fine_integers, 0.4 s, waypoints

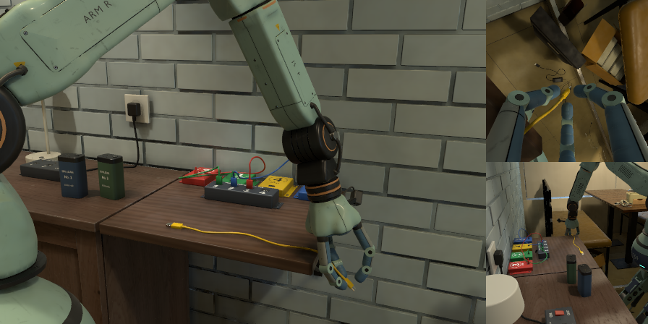R 275 -441 772, -5 -31 -95, -87 -46 20, 24, tips 0 -20 146, 17 10 147, -17 10 147. Base. Camera -418 -411 1159, 94 22 -26, 23 -97 1
27454,-44148,77173,24451,-14353,1639,2362,0,-2013,14627,1708,975,14650,-1687,1004,14685,0,0,0

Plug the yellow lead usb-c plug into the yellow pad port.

27266,-43979,76499,24428,-14295,1663,2383,0,-2021,14627,1700,1032,14653,-1691,1016,14681,-3,1,0
